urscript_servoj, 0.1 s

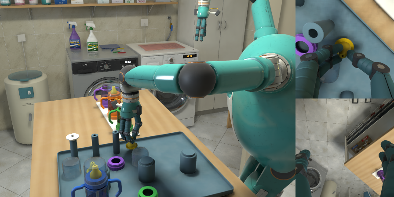R joints 0 136 38 107 138 -92 -51, 336 -283 338, 0 0 -100, 0 100 0, 126, tips 0 -75 146, 12 74 147, -12 74 147. L joints 85 85 -78 103 -84 78 -67, 455 365 65, -1 1 -100, -25 -97 -1, 6, tips 0 11 145, 12 -11 146, -12 -12 146. Torso joints 468. Base. Camera 87 1192 580, 32 -87 -37, -94 -35 0
servoj([0.0030, 2.3688, 0.6675, 1.8665, 2.4116, -1.6121, -0.8907]) # right
rq_move(0) # right
set_thumb([0.000, -0.075, 0.146]) # right
set_index([0.012, 0.074, 0.147]) # right
set_middle([-0.012, 0.074, 0.147]) # right
servoj([1.4795, 1.4762, -1.3617, 1.7949, -1.4640, 1.3637, -1.1780]) # left
rq_move(243) # left
set_thumb([0.000, 0.011, 0.145]) # left
set_index([0.012, -0.011, 0.146]) # left
set_middle([-0.012, -0.012, 0.146]) # left
set_torso([0.468])
set_base([0.000, 0.000, 0.0000])

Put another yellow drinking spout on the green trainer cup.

servoj([0.0012, 2.3694, 0.6672, 1.8654, 2.4115, -1.6112, -0.8920]) # right
servoj([1.5574, 1.4381, -1.3227, 1.7600, -1.4230, 1.4641, -1.0937]) # left
rq_move(255) # left
set_thumb([0.000, 0.007, 0.143]) # left
set_index([0.012, -0.008, 0.146]) # left
set_middle([-0.012, -0.009, 0.146]) # left
set_base([0.000, 0.000, -0.0001])
